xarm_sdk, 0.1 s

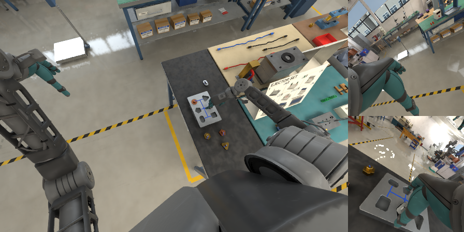R 295 -433 97, 3 3 -100, 37 93 4, 60, tips 15 -5 125, 15 96 127, 6 43 74, -10 40 65. L 642 154 478, 0 0 -100, -100 0 0, 96, tips 15 12 123, 21 -106 124, 4 -106 125, -13 -107 122. Base. Camera 202 -31 834, 25 -18 -95, -59 -81 0
right.set_servo_cartesian([295.3, -432.6, 97.2, 177.8, 0.7, 158.5])
right.set_gripper_position(531)
right.move_thumb(15.1, -5.5, 124.7)
right.move_index(15.4, 95.7, 126.6)
right.move_middle(6.3, 43.3, 73.5)
right.move_ring(-10.0, 40.5, 65.3)
left.set_servo_cartesian([641.8, 153.6, 477.8, -180.0, 0.0, -90.0])
left.set_gripper_position(850)
left.move_thumb(15.1, 12.0, 123.1)
left.move_index(21.1, -105.7, 124.2)
left.move_middle(4.0, -106.2, 125.3)
left.move_ring(-12.5, -106.9, 121.5)
base.move(0.0, 0.0, 0.0)

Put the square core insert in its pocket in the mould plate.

right.set_servo_cartesian([296.1, -434.6, 97.3, 175.5, 1.2, 151.1])
right.set_gripper_position(486)
right.move_thumb(15.0, -1.6, 124.6)
right.move_index(15.4, 91.3, 125.2)
right.move_middle(6.3, 43.3, 73.6)
right.move_ring(-10.0, 40.5, 65.4)
left.set_servo_cartesian([641.7, 153.6, 477.9, -180.0, 0.0, -90.0])
base.move(0.0, -0.1, 0.0)
